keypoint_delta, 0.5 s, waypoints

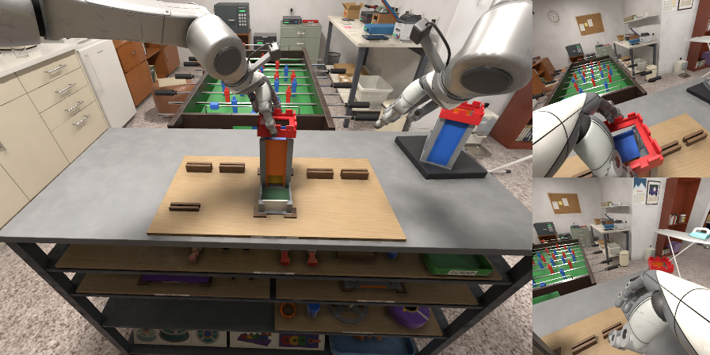R 251 237 489, -43 82 38, 69 3 72, 38, tips 14 24 134, 26 78 135, 7 78 135, -11 43 72. L 21 281 568, 42 91 -2, -3 0 -100, 85, tips 10 -1 134, 26 -102 135, 7 -102 135, -11 -46 60. Camera 485, 0 63 78, 100 0 0

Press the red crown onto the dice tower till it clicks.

R500499499496501497502501504t500501500i500501500m500501500r500500500 L499505499502500518501498487t501463497i498521500m500517499r500501500
